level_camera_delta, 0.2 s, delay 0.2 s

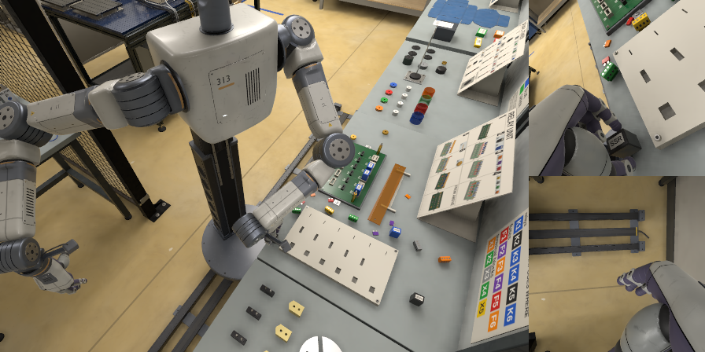R -572 808 330, -21 71 67, 22 71 -68, 96, tips 15 -12 123, 21 106 124, 4 106 125, -13 107 122, -28 104 102. L 14 875 450, 0 100 0, -51 0 -86, 21, tips 15 -22 124, 16 -72 126, 7 -43 74, -10 -40 66, -21 -39 60. Base. Camera 910, -1 78 63, 100 2 0

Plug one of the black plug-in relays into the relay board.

R500500500t500500500 L500502499500500500493t500495500i499505500m500500500r500500500l501500499
